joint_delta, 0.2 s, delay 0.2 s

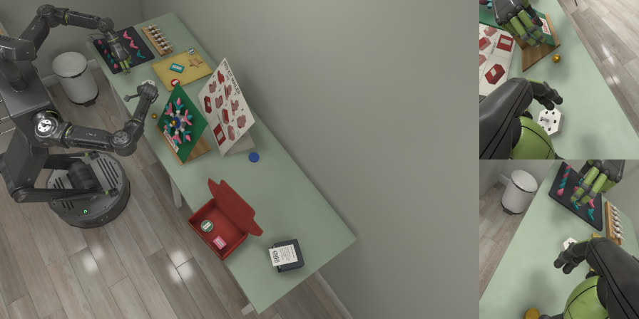R joints 99 47 -100 95 120 -57 -43, 480 -133 982, 0 0 -100, 14 99 0, 65, tips 15 7 124, 24 86 126, 6 86 125, -10 40 66, -21 39 60. L joints 91 48 -88 95 115 -63 -42, 480 134 983, 0 0 -100, -11 99 0, 80, tips 15 1 124, 24 -94 125, 6 -94 125, -10 -40 66, -21 -39 59. Torso joints 401. Base. Camera 163 -1234 2444, 33 34 -88, 83 -55 10

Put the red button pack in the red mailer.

R502504500507499501503501t500500500i500500500m500500500r500500500l500500500 L502503500507499501504499t500499500i500500500m500500500r500500500l500500500 B590542500
